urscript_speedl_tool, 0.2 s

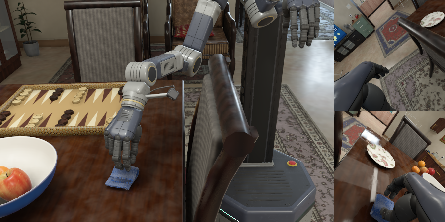R -122 513 697, -7 98 -18, -34 -19 -92, 26, tips 15 26 124, 23 67 125, 6 68 126, -10 40 66, -21 39 60. L 318 259 887, 0 100 0, 4 0 100, 96, tips 15 12 123, 21 -106 124, 4 -106 125, -13 -107 122, -28 -104 102. Camera 1316, -2 47 88, 100 5 0

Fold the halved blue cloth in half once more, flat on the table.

speedl(in_tool([-0.007, -0.038, 0.031, 0.32, 0.00, 0.00]), a=5) # right
rq_move(164) # right
set_thumb([0.001, -0.024, 0.000]) # right
set_index([0.000, 0.025, 0.000]) # right
set_middle([0.000, 0.022, 0.000]) # right
set_ring([0.000, 0.000, 0.000]) # right
set_little([0.000, 0.000, 0.000]) # right
speedl(in_tool([0.000, 0.000, 0.000, 0.00, 0.00, 0.00]), a=5) # left
rq_move(0) # left
set_thumb([0.000, 0.000, 0.000]) # left
set_index([0.000, 0.000, 0.000]) # left
set_middle([0.000, 0.000, 0.000]) # left
set_ring([0.000, 0.000, 0.000]) # left
set_little([0.000, 0.000, 0.000]) # left
